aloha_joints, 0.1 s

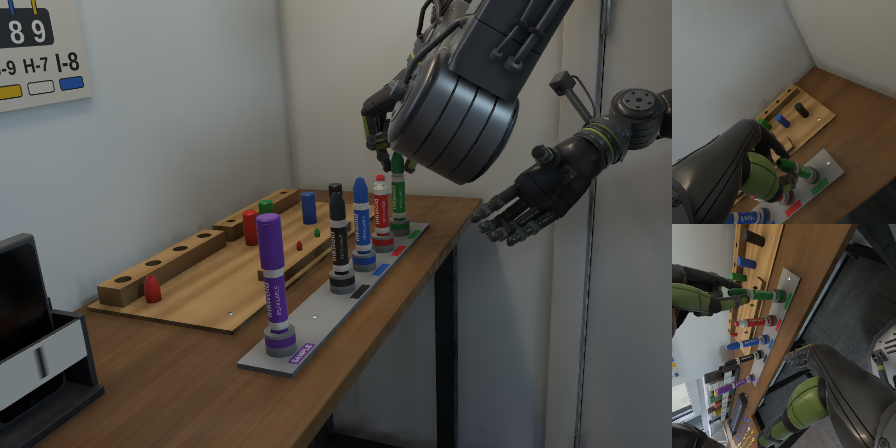R joints -22 11 -36 110 49 -37 76, 233 113 840, -6 100 8, 61 10 -79, 96, tips 15 -12 123, 21 106 124, 4 106 125, -13 107 122, -28 104 102. L joints 20 25 -50 119 -2 -96 65, 411 112 852, 0 0 -100, -97 -23 0, 9, tips 16 -30 124, 16 -63 126, 7 -43 70, -10 -40 63, -22 -40 56. Torso joints 477. Camera -161 775 1045, 70 -65 -30, -70 -71 -6
[0.351, 0.436, -0.871, 2.073, -0.034, -1.672, 1.133, 0.09, 0.016, -0.030, 0.124, 0.016, -0.063, 0.126, 0.007, -0.043, 0.070, -0.010, -0.040, 0.063, -0.022, -0.040, 0.056, -0.384, 0.193, -0.623, 1.926, 0.859, -0.650, 1.330, 1.00, 0.015, -0.012, 0.123, 0.021, 0.106, 0.124, 0.004, 0.106, 0.125, -0.013, 0.107, 0.122, -0.028, 0.104, 0.102, 0.477]

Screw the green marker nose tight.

[0.352, 0.436, -0.871, 2.074, -0.034, -1.672, 1.133, 0.00, 0.016, -0.041, 0.122, 0.017, -0.051, 0.123, 0.007, -0.043, 0.069, -0.010, -0.040, 0.062, -0.021, -0.040, 0.056, -0.384, 0.193, -0.623, 1.926, 0.859, -0.650, 1.330, 1.00, 0.015, -0.012, 0.123, 0.021, 0.106, 0.124, 0.004, 0.106, 0.125, -0.013, 0.107, 0.122, -0.028, 0.104, 0.102, 0.477]
